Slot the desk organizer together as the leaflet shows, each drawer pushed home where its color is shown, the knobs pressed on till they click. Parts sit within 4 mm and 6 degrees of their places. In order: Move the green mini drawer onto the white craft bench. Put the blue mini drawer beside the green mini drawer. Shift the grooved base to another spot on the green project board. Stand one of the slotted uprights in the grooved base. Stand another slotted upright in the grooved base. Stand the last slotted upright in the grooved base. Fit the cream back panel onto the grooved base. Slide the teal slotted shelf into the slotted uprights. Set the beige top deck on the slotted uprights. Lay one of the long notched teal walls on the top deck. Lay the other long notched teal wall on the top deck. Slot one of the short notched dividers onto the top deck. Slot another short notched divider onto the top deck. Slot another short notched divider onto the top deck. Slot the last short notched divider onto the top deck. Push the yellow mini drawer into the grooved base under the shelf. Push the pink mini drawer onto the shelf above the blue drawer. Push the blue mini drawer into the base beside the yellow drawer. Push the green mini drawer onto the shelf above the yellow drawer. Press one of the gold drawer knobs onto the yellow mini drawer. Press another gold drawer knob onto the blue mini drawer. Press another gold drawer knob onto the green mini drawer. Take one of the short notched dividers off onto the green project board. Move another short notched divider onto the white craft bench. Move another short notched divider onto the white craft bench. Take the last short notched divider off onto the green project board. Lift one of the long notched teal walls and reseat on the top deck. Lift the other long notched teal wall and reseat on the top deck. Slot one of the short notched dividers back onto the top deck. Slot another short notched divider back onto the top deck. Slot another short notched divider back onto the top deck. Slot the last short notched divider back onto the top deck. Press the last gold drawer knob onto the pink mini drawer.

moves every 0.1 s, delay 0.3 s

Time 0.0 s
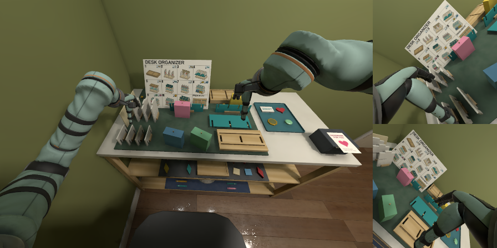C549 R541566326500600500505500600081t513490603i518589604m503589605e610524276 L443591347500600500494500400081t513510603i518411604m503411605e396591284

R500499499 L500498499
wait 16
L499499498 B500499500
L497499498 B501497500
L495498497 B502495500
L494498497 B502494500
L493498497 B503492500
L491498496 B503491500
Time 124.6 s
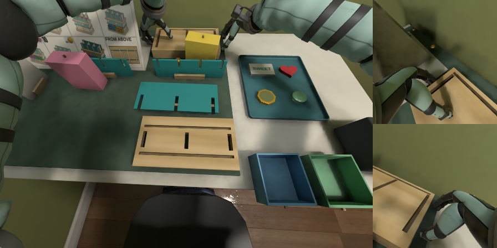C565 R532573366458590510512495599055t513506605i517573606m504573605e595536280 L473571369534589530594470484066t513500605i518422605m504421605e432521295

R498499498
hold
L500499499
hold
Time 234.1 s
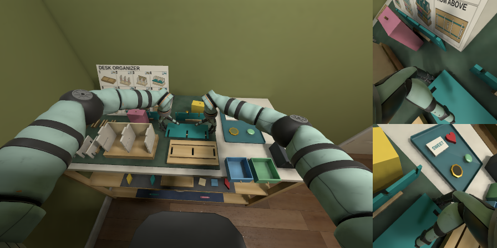C549 R522634359446584505584554493080t512493604i518586605m503586605e571569300 L477634364554584495583446492079t512507604i518415605m503415606e431553311

R498498499 L501498498
L502498498m500499500
R498499499 L502499499
Ri500499500 L502499499m500500499
R498498498 L502498498
Lm501501500
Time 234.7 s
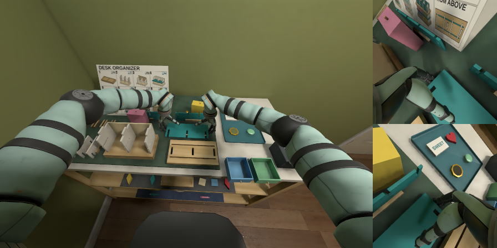C549 R522634359446584505584554493081t512493604i518586605m503586605e570569300 L477634363554584495584446492080t512507604i518414605m503414606e431553311

Ri500498501m500498500 Lm501502500
Ri500497501 Li500503500
Rm500497500 Lm500503500
Ri500496501
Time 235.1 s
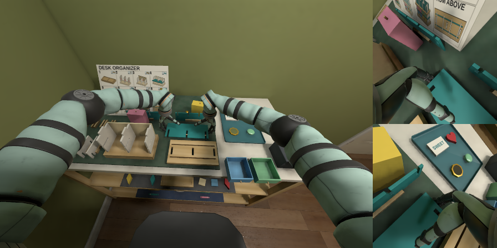C549 R521634359446584505584554493081t512493604i518587605m503587605e570569300 L478634363554584495584446492081t512507604i518413605m503412605e431553311

Rm500497501 Li500503501m500503501
Lm500501501
Lm499500500
Li500504501
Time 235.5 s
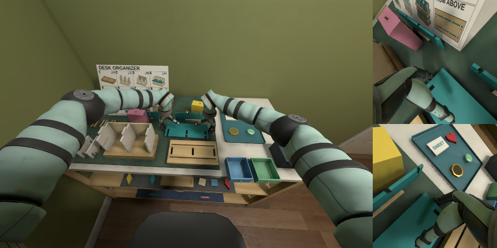C549 R521634359446584505584554493081t512493604i518586605m503586605e570569300 L478634363554584495584446492080t512507604i518414604m504414605e432553311

R499499499 L501499498m500499500
L502499498
Rm500497500
R499498499i500497501 Li500505502
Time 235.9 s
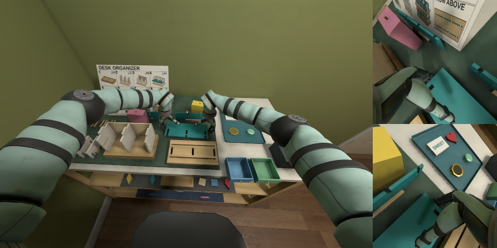C549 R521634359446584505584554493080t512493604i518586605m503586605e570569300 L478634363554584495584446492080t512507604i518413605m503415605e432553311

R498498499
R498497498 L501497499
R499496498 L502496498i499508502
R499494499 L502494498m500501500
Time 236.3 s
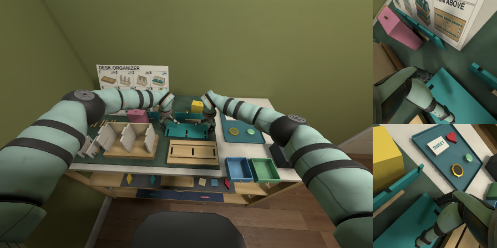C549 R521634359446584505584554493080t512493604i518586605m503586605e569569300 L478634363554584495584446492081t512507604i518412604m504414605e432553311

R498492499i500496501 L502492498i499508502
R498490498 L502490498i500508502
R499488498i500495501 L501488498
R499488499 L501488498i500509502
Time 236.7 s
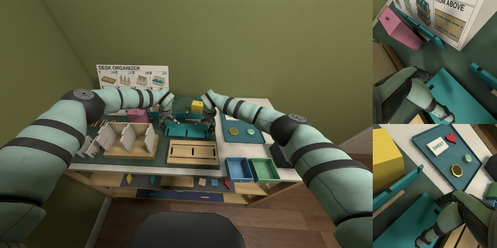C549 R521633359446584505584554493081t512493604i518587605m503586605e570568301 L478633363554584495584446492081t512507604i518413605m504414605e432553311

R498489499m500495501 L502490498
R498492499i500495502 L502492499
R499494499 L502494499
Ri500494502m500499500
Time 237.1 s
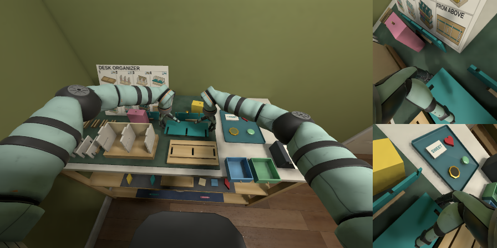C549 R521629359446584505584554493081t512493604i518586605m503587605e570566301 L478629363554584495584446492080t512507604i518414605m504414605e431550311

Rm500502500
Ri500494502m500503500 L501498498i500504502
Ri500493502
Li500504501
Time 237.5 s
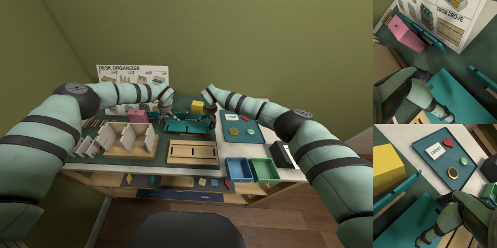C549 R521627359446584505584554493079t512493604i518587605m503583606e571565301 L478628364554584495584446492079t512507604i518417606m504414605e431548311

R498498498
hold
Ri500494501
R499497497500501500500
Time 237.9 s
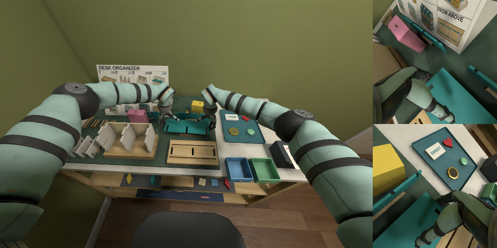C549 R521627359446584505584554493080t512493604i518586605m503585606e571565301 L478627364554584495584446492079t512507604i518415605m504414605e430548311

R499497496500502500500 L502498498500502500500
R499497494500503500500i500495500 L502497498500504500500
R499496490500505500500i500496500 L503497498500505499500
R499495487500507500500i500497499 L504497498501507499500
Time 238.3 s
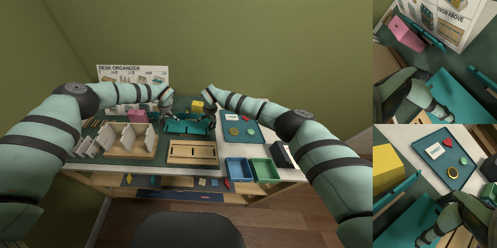C549 R521627359446584505584554492079t512493604i518584606m503585606e571565301 L478627364554584495584446492080t512507604i518414605m504414605e430548311

R499495484501509500500i500499499 L505496499501510499500
R500495483501510500500i500499498 L505495498500511499500
R500495482500511500500 L505496498500511499500
R499495482500511500500i500498500 L506496499501512499500
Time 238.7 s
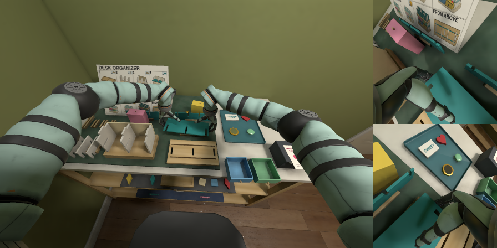C549 R521626356448585510583553486079t512493604i518584606m503585606e574564301 L479627363554584491583446486080t512507604i518414605m504414605e431548311

R498495482500511499500i500497501 L507496499501512499500
R498496482500511499500i500496502 L506496498501511499500i500501501
R498497483500511499500 L506497497501511499500
R497497483500511499500i499496502 L507497497500511499500i499501500
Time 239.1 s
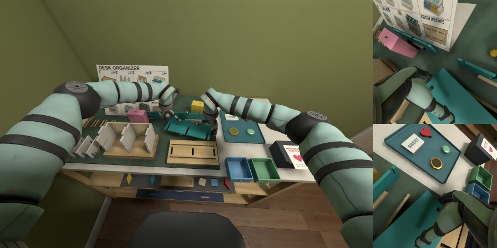C549 R521624349450585519580553473079t512493604i518585604m503585606e579565299 L481626363552583482578445471078t512507604i518418606m504414605e431548311

R496496483500512499500i499498501 L508497497500511499500
R496496484500511499500 L508497497501511499500
R496498483500511500500i500497501 L508498497501511499500i500503501
R496499483501511500500 L508498496500511499500
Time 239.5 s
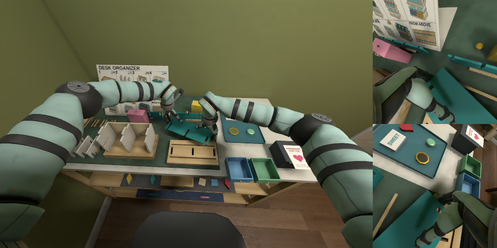C549 R520624342455585527575552460080t512493604i518585605m503585606e581566298 L484625363550583474572444458079t512507604i518415605m504414605e433548311

R496498484501511499500i501496502 L508498496500511499500
R495497485500511499500 L508498496501511499500i501505502
R495497485500511499500 L509498496501511499500
R494497485500511499500i500493502 L509498495500511499500i500507502
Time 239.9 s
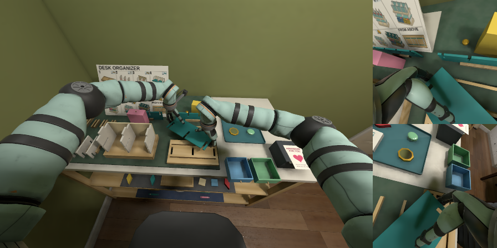C549 R519623335462585535568552448081t512493604i517587604m503585606e582568297 L487625362546582467563443446080t512507604i517413605m504414605e435548311

R494498486501511499500 L510499494500511499500
R494499486501511500500i500492502 L510499494501511498500i500507502
R494499487501511500500i500491503 L510498494501511498500
R494499487501511499500i500491503 L510499493500511499500
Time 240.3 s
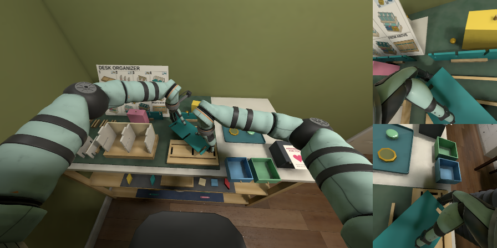C549 R517622329469586541559551437081t512493604i518588604m503585606e581569297 L490624361540582460552443436080t512507604i518413605m504414605e436548311

R493498487500511499500i499490503 L510499493500511499500i500506502
R493498488500511499500 L511499493500511499500
R493500488501511499500i500490502 L512499493500512499500
R493500488501511500500i500491502 L511499492500512499500i499508502
